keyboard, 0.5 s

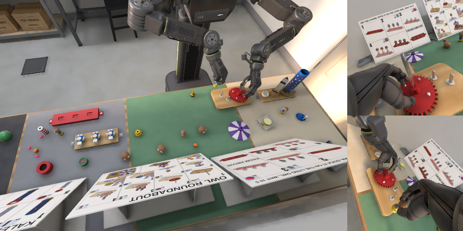R 231 618 555, 0 100 0, 62 0 -78, 14, tips 12 25 105, 19 51 106, 5 51 105, -9 36 47, -19 36 43. L 378 674 536, -37 92 -13, -28 3 96, 36, tips 12 -15 104, 20 -64 106, 5 -63 106, -8 -34 56, -18 -33 50. Base. Camera 726, 2 87 50, 100 -3 0

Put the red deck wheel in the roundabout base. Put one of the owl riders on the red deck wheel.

R> d2 s1 x14 L> d34 r29 s11 i4 q7 l6
